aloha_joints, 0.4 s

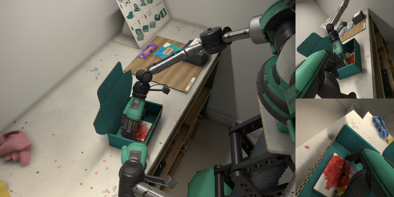R joints 55 26 -71 69 89 -51 -52, 513 -30 22, 0 2 -100, 19 98 2, 96, tips 15 -16 122, 21 105 124, 4 110 123, -12 110 120, -28 105 101. L joints 69 66 -85 90 140 -57 -88, 455 213 151, 4 -32 -95, -7 95 -32, 45, tips 15 -6 122, 15 -88 122, 6 -44 74, -10 -40 66, -22 -39 60. Torso joints 332. Base. Camera 373 690 906, 10 -71 -70, -99 -16 2
[1.212, 1.158, -1.485, 1.567, 2.439, -0.988, -1.543, 0.47, 0.015, -0.006, 0.122, 0.015, -0.088, 0.122, 0.006, -0.044, 0.074, -0.010, -0.040, 0.066, -0.022, -0.039, 0.060, 0.966, 0.456, -1.248, 1.199, 1.546, -0.893, -0.908, 1.00, 0.015, -0.016, 0.122, 0.021, 0.105, 0.124, 0.004, 0.110, 0.123, -0.012, 0.110, 0.120, -0.028, 0.105, 0.101, 0.332, 0.000, 0.000, 0.000]

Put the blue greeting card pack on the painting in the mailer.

[1.212, 1.158, -1.485, 1.568, 2.439, -0.988, -1.542, 0.47, 0.015, -0.005, 0.121, 0.015, -0.088, 0.123, 0.006, -0.044, 0.074, -0.009, -0.040, 0.066, -0.022, -0.039, 0.060, 1.061, 0.542, -1.254, 1.378, 1.549, -0.968, -0.764, 1.00, 0.015, -0.016, 0.121, 0.021, 0.109, 0.123, 0.004, 0.110, 0.123, -0.012, 0.110, 0.120, -0.028, 0.108, 0.100, 0.332, 0.000, 0.000, 0.000]
